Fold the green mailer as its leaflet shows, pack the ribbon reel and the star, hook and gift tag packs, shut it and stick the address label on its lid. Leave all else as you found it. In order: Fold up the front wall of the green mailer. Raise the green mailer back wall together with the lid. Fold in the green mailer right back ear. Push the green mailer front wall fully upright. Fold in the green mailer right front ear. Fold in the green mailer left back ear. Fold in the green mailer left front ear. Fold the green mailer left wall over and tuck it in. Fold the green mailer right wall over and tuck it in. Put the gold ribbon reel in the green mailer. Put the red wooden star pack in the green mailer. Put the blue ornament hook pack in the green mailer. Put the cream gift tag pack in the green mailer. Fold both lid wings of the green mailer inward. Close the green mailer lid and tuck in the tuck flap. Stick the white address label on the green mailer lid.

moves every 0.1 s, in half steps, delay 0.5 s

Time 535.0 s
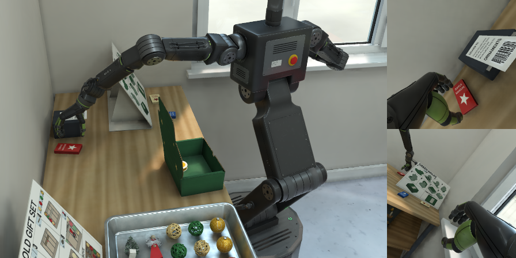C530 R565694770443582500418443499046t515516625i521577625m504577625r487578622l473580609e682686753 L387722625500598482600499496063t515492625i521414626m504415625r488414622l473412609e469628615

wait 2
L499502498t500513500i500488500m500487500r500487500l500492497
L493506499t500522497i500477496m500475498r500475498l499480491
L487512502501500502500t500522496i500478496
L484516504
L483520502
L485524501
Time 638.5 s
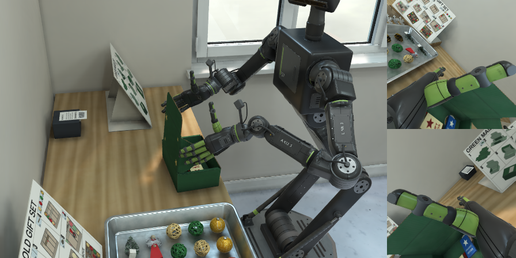C530 R498688617470531410411526538096t622502532i526641599m506641614r483641601l467612596e554704715 L511689571433531568562473574096t622499532i526358599m506359614r482355597l462377585e622684518

hold
hold
Lr501504505l503505507
hold
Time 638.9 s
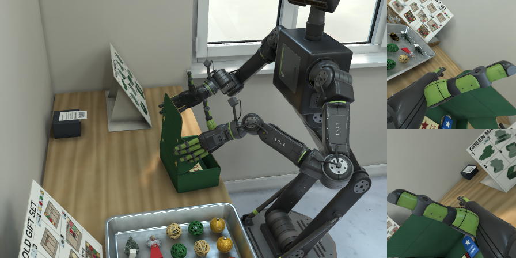C530 R496688613470531410411526538096t622502532i526641599m506641614r483641601l467612596e552704711 L506688573433531568562473574096t622499532i526358599m506359614r482355597l462377585e616685519

Lr501504504
hold
hold
hold
hold
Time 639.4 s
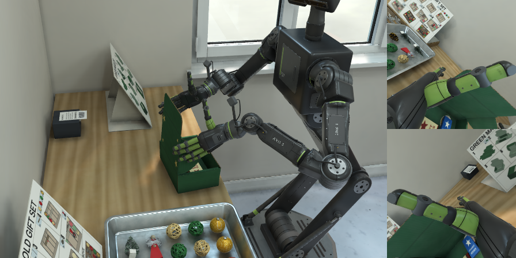C530 R496687613470530410411526538096t622502532i526641599m506641614r483641601l467612596e552704710 L505688573433531567562473574096t622499532i526358599m506359614r482356598l462377586e615686520

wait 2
R498498501500498500500 L501498502500498500500
R496496500 L504496503500496500500
R490496498500496500500 L504496504498492501500
R487496497500496500500 L503496505498488501500
R487498497500494500500r500500501 L502498508500488500500
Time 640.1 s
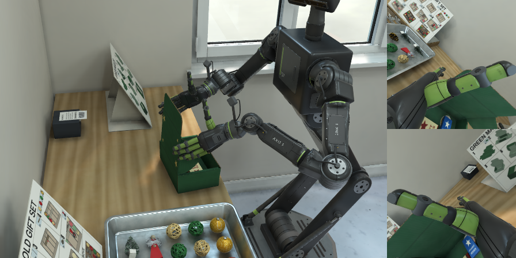C530 R496687613470530410411526538096t622502532i526641599m506641614r483641601l467612596e552704710 L505688573433531567562473574096t622499532i526358599m506359614r483360602l465382591e615686520

R491498496500494500500 L502498508500490500500
R493496495500492500500 L502498513
R496496493500492500500r501499502 L503498514l500501501
R503498492500492500500r501498502 L501496515l498502501
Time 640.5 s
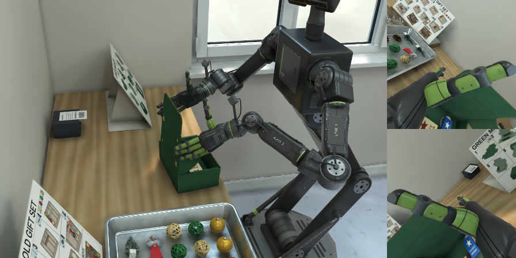C530 R494687612472531409411526536096t622502532i526641599m506641614r483641601l467612596e551703710 L506687573431531565560474576096t622499532i526358599m506359614r483360602l465382591e615687521

R509498491500494500500 L501496515l496503502
R511498490501496502500r500503496 L501496515l495502502
R512498489r500504494 L501496515l495501501
R512498489500500500500r500504493e497498490 L501498515l497500501
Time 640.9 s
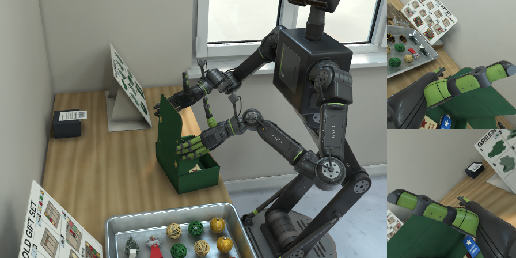C530 R492687611477531408409526531096t622502532i526641599m506641614r483641602l467612597e549701711 L506687574427532560554474580096t622499532i526358599m506359614r483360602l465382591e613691524

R513498487r500501498 L501498515l501500500
R512498485r500498502 L499498516l504497497
R511498486r500497505 L497498517l506494494
R511498486 L497498517l507494494
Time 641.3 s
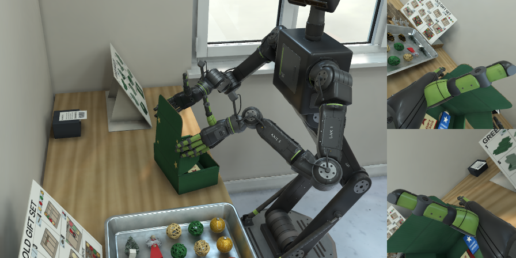C530 R493687609480531407408526528096t622502532i526641599m506641614r483641602l467612597e549701710 L505687577427532560554474580096t622499532i526358599m506359614r483360602l462384592e611693526

R512498485r500498503 L497498517l506494494
R511498486 L499498516l502495494
R508498489r500498502 L498498514l497498497
Lr500502502l497504505
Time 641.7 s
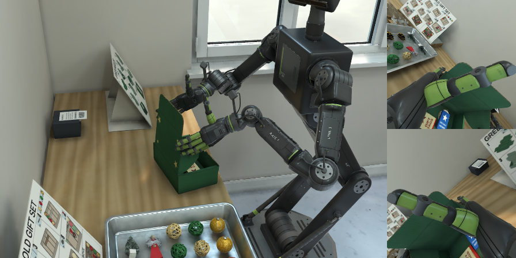C530 R495687605480531407408526528096t622502532i526641599m506642613r483644597l467612596e548701708 L505687580427532560554474580096t622499532i526358599m506359613r483360602l461384593e609694527

Rr499497503 Li501501501r501503503l498506507
Ri500499502r499496504 Li501502502r501504504l500506507
Ri499498502 Li501503502r501505505l498507507
Ri499497503r500495505 Lr501505505l496506505
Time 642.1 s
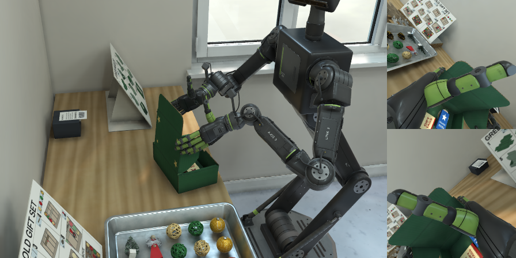C530 R497687603479532408408526530096t622502532i526642599m506648608r483641601l467612597e549702705 L505687582426532559553474581096t622499532i526358599m505355610r483358601l468376584e608696530

Ri499496503 Lr501505505
Ri500496504 Li500499500m500505504l498501501
Li500498499l500498498
Ri500497504r501495504l500502499 Lr501504503
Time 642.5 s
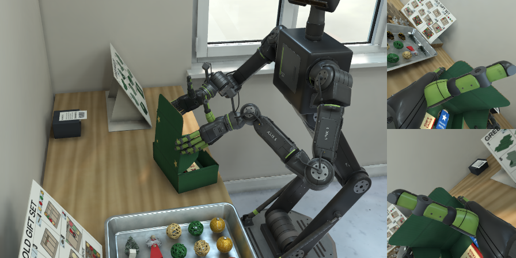C530 R497687603479532408408525530096t622502532i526642598m506648608r483641602l467611597e549702704 L504687582426532559553474581096t622499532i526359599m505355610r483359601l465381590e607696530

Ri500498503 Li499499499r501503503
Ri501498503r502493506l504495504 Lm499504503r502503502l501498499
Ri501498502r502489508l503492506 Lr502502502
Ri501500500r502487510l500486508
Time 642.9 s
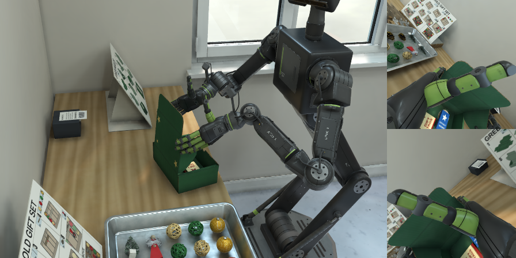C530 R497687603478532408408525530096t622502532i526641599m506648608r483641602l467611597e549702704 L504687582426533558553475581096t622499532i527360600m505356611r483360603l462387595e607696530

Ri501505493r502487510l499485508 Li500501501
Ri500505493r501490508l500485506 Lr501503503
Ri500505493r501495505l501484505 Li500502502m498504504
Ri500503496r500500501l502484504 Ll501500501
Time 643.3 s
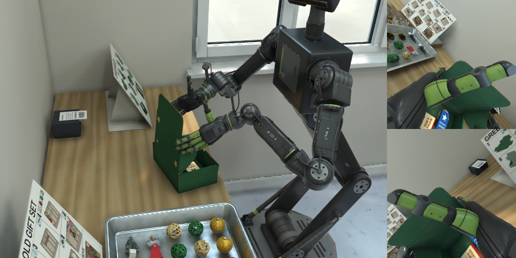C530 R497687603478532408408525530096t622502532i527641600m506647608r484639603l469608599e549702704 L504687582426533558553475581096t622499532i526358599m505356611r483360602l463384593e607696530

Ri500502498r499506496l503484502 Li501501501m498504503r500503504
Ri500501499r498510491l504484501 Ll502501501
Ri500499500r497508491 L500498509i501499500r500503503l501501501
Ri500498502r498505493l502497500 Lm499503503r500500499
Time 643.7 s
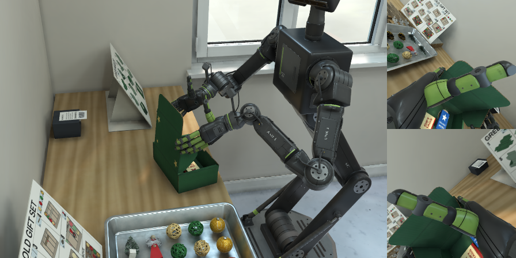C530 R497687603479532408408526530096t622502532i527643598m506646609r485632610l469589609e549702704 L504687582426532559553474581096t622499532i526359599m505356610r483359602l463383592e607696530

Ri499497502r500499501l502501500 Li499500500r500495493
Rr501497504 Li499500500r500495493
Ri500498502r502496505l502500500 Li499498497r500498497l501500500
Ri500497504 Li499498497m502504503r500504504l502507506
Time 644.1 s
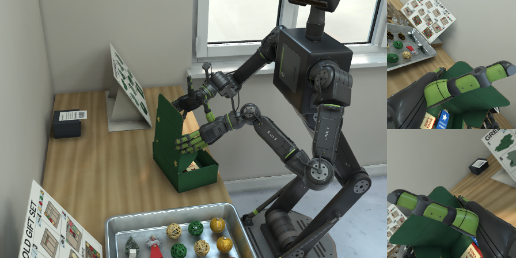C530 R497687603479532408408526530096t622502532i527644596m506648607r483639604l473566612e549702704 L504687582426532559553474581096t622499532i527359600m504357611r483359603l464384593e607696530

Ri500495506r501498501 Lr501505506l503508506
Ri500495506 Li500501501l502506505
Ri500495506 Li501502503m500504504l501503502
Rl503499500 Lm500504504r500503504l501501501
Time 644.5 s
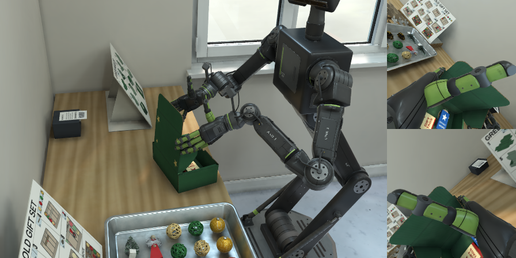C530 R497687603479532408408526530096t622502532i526642598m506648607r483640603l474565612e549702704 L504687582426532559553475581096t622499532i526358599m504356611r483355597l464384593e607696530

Rl503498500 Lr500504505l501501501
Ri500498502l503499500 Lm500505504r500506506l500499499
Ri501504495l502501500 Lr500507506
Ri501505493l502501500 Lr500504503
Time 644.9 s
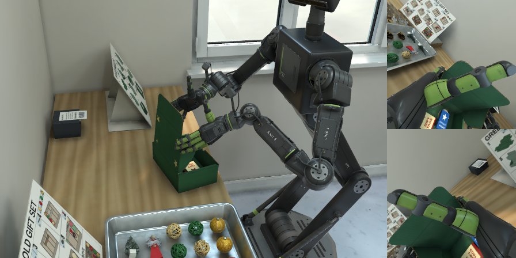C530 R497687603479532408408526530096t622502532i526641600m506648608r484637605l474564612e549702704 L504687582426532559553474581096t622499532i526357597m505356611r483359601l465389597e607696530

Rl502502500 Lr500502501l501498499
Ri500505493l502501500 Lr500501500
Ri500503495r499500501 Lr500501500
Ri500501498
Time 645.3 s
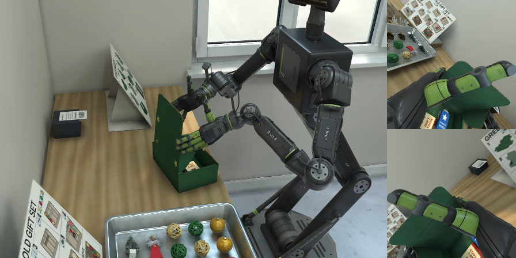C530 R497687603479532408408526530096t622502532i526641600m506647608r484637605l474563612e549702704 L504687582426532559553474581096t622499532i526358599m505356611r483360603l466389598e607696530

Ri500500501r499499502 Lr500502502l501501501
Rr500498502 Lr501502503l502502502
Ri501500500r500500499l503499500 L496498506m501503503r501503504
Ri500498502r500505494l503498500 L491498504r501503504
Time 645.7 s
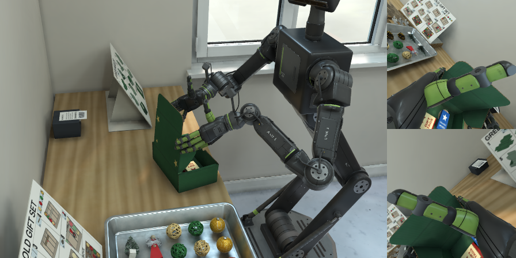C530 R497687603479532408408526530096t622502532i527644596m506648607r484638605l474564612e549702704 L504687582426532559553474581096t622499532i527358599m505357612r483360602l466388597e607696530

Rr501505493l503499500 L488498504r501504504
Ri499497502r501501498l502501500 L488498504m500504503r500504504
Ri499496503r501497503l502501500 L488498504r500504503
Ri499495505r500496505l502502500 L488498504r499502501
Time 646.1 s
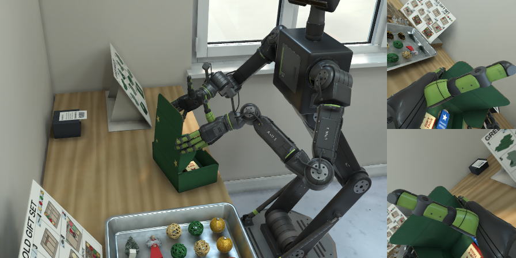C530 R497687603479532408408526530096t622502532i526644597m506648607r483638606l474564612e549702704 L504687582426532559553474581096t622499532i527358599m505357612r483360603l466388597e607696530

Ri499495506l502501500 L489498505r498499498l501501501
Ri500495507 L489498505r498500498
L489498505r499500499e492496497
L492498506r500501500
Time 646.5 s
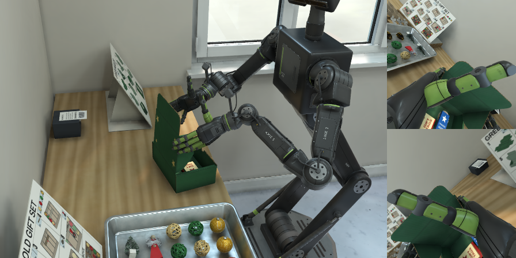C530 R497687603479532408408526530096t622502532i526643598m506649607r484641601l474563612e549702704 L502687581426532559553474581096t622499532i527358599m506357612r484361604l467388597e606696530

Ri501495505 L495498507i500499498r502501502l500500501
Ri501501499l503499500 Li500498496r503504506
Ri501505493l503498500 Li499499497m501504503r504505506
Rl503499500 Li500500501r504506506
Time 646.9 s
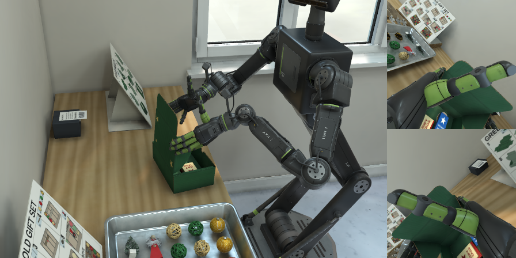C530 R497687603479532408408525530096t622502532i526642599m506648608r484638605l474564612e549702704 L500687581426532559553474581096t622499532i527358599m506357611r482360602l467388597e604696531

R506498495i501505493l502501500 Li500501503
Ri501505493l502501500 Li500502503m499504503r502505504
Ri500505493l502502500 Lr501504504
Ri500500499l502501500 L501496506r500504503l500499500
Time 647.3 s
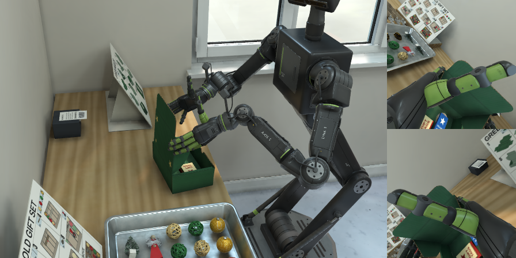C530 R497687603478532408408526530096t622502532i527642599m506648608r484638605l474564612e549702704 L499687580426532559553474581096t622499532i527357597m506356611r483360603l467388597e603696530

R504496500i499497503 L504496503m500503503r499503501
R502496504i500497504 L504496498r499500498
R500496509 L504496496r499499498l501501501
R499498512i500504495 L506498495m500502502r499498498
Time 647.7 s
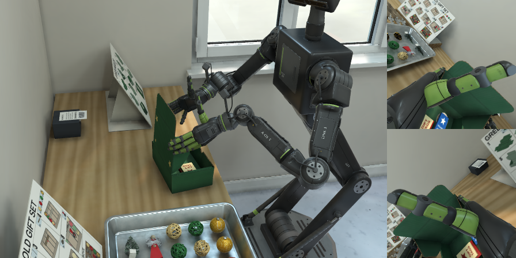C530 R497687603479532408408526530096t622502532i527646594m506650606r484638605l474563612e549702704 L499688580426533559553474581096t622499532i526358599m507358612r484361604l467389597e603696530

R499498512i500501498l503499500 L506498495m500502501r500499500
R497498513i500499500l503498500 L505498493
R496498513i500497504l503499500 L504496491m500500499l502507505
R496498513l502501500e496492518 L505496493
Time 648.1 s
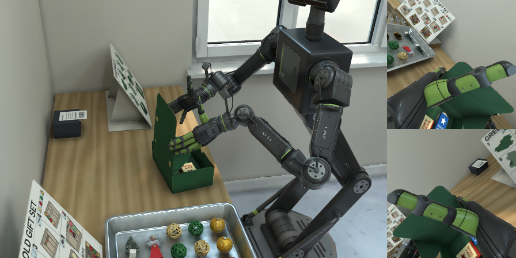C530 R497687603479532408408526530096t622502532i526643598m505648608r484638605l474564612e549702704 L499687580426532559554474580096t622499532i526359599m506359613r483362603l467387596e604695530

R496498515m501497502l502501500 L505498493
R495498516l502502500 L504498496
R494498514500498500500i500500499l502501500 L504498498
R491498513500496500500
